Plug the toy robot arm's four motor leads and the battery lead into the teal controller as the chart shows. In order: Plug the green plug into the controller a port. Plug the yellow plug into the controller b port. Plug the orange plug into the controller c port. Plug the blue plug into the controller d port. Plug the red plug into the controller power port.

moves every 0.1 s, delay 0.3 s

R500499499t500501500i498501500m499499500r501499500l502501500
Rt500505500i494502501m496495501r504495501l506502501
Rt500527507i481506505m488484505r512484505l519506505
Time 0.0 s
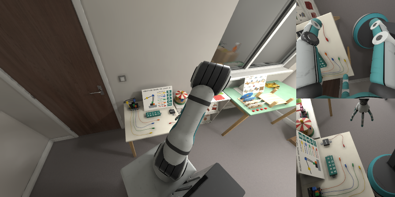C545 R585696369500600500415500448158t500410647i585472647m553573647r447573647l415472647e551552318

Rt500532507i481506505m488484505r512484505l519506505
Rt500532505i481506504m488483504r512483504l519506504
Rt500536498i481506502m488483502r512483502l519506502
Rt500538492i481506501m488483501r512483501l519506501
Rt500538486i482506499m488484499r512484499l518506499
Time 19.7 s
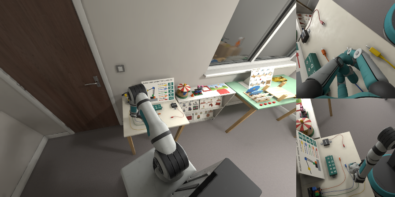C545 R515730394575565509434574512022t500529598i506498644m505487615r495487615l494499645e486595352

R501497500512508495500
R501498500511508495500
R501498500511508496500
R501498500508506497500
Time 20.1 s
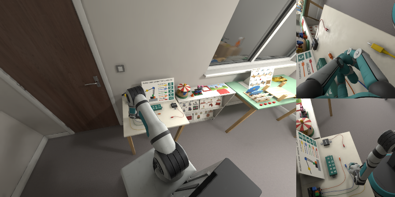C545 R515729394581558511442574534022t500529598i506498644m505487615r495487615l494499645e484599352

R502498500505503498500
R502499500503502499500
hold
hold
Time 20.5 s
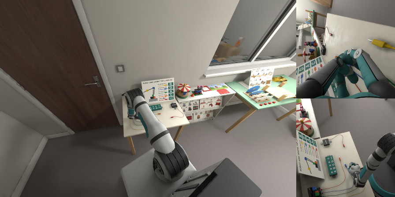C545 R515728394585551510452571551022t500529598i506498644m505487615r495487615l494499645e482603352

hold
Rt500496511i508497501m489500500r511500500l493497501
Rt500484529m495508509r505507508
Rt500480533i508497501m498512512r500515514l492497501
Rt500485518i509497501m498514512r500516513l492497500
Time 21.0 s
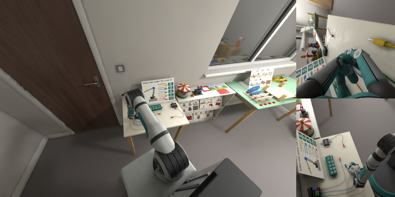C545 R516728394586550509453570554022t500529599i506498644m505487615r495487615l494499645e482603352

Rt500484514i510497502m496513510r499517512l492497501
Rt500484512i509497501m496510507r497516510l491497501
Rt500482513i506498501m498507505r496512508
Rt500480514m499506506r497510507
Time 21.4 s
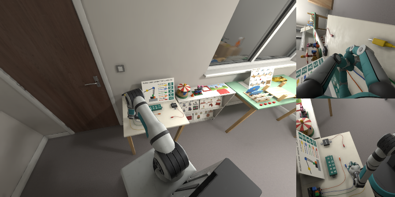C545 R516728394586550509453570554005t500517623i516495645m507498631r493501632l485495645e482603352

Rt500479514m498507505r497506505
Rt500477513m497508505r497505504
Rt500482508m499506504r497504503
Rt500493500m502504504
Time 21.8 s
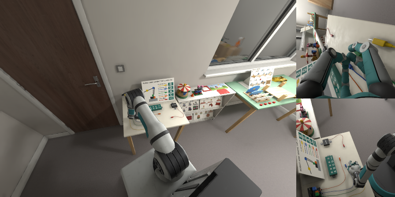C545 R516728394586550509453570554005t500501632i523492646m511504640r489515642l477493646e482603352

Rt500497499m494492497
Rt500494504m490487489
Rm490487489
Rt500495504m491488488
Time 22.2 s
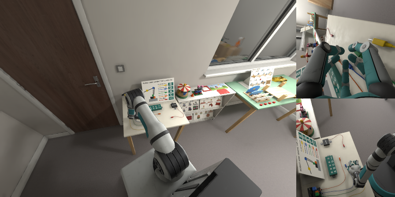C545 R516728394586550509453570554021t500482642i523492646m509511645r486519646l477493646e482603352

Rm492489487
Rm492489486
Rm493490486
Rm494492486
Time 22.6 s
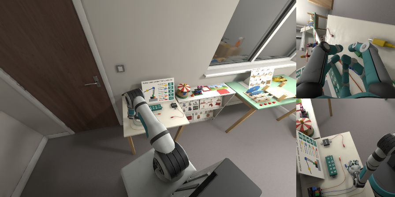C545 R516728394586550509453570554020t500476647i523492646m497496632r485520646l477493646e482603352

Rm496495488
Rm498497491
Rm499499492
Rm499499493
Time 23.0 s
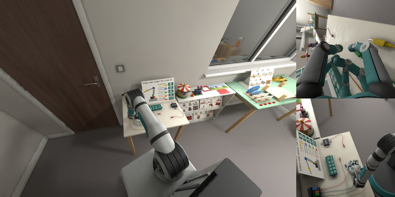C545 R516728394586550509453570554029t500476647i523492646m488484615r485520646l477493646e482603352

Rm500500493
Rt500510500m500500493l508502500
Rt500518496m500500494l514504495
Rt500524489m500500494l516505491
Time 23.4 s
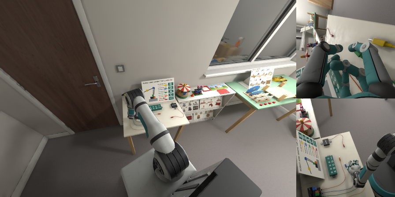C545 R516728394586550509453570554031t500476647i523492646m487482605r485520646l477493646e482603352

Rt500525484m501501494l516505490
Rt500523483m501501495l515504489
Rt500520485l516501489
Rm500500499l516498489
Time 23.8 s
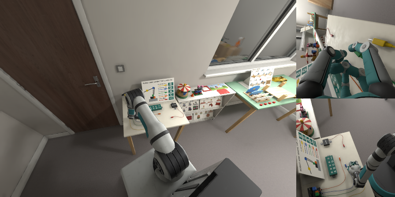C545 R516728394586550509453570554018t500495641i523492646m487482597r485520646l489498642e482603352

Rl517496489
Rl517494489
Rl517494489
Rl517494489
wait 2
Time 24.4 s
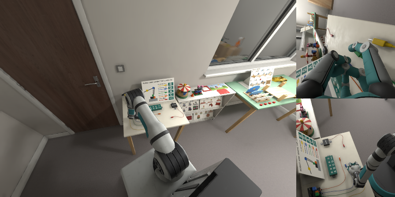C545 R516728394586550509453570554020t500509633i523492646m488483593r485520646l490509636e482603352

Ri496502500r503496500l517493489
Rt500509490
hold
hold
Ri499500500
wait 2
Rl517493490
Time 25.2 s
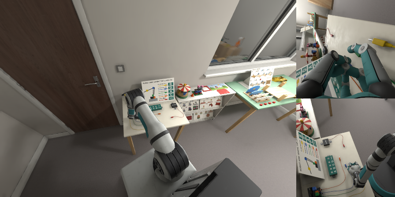C545 R516728394586550509453570554019t500509632i520494646m488483593r486519647l490509636e482603352

hold
hold
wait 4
Rl517493490
hold
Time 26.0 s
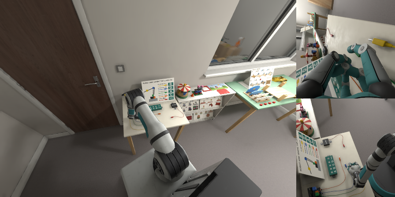C545 R516728394586550509453570554020t500510632i519494646m488483593r486519647l490510635e482603352

Rt500509490
hold
Rt500508491
hold
Rt500508492
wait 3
Rt500508491
Rt500509490l488484510
hold
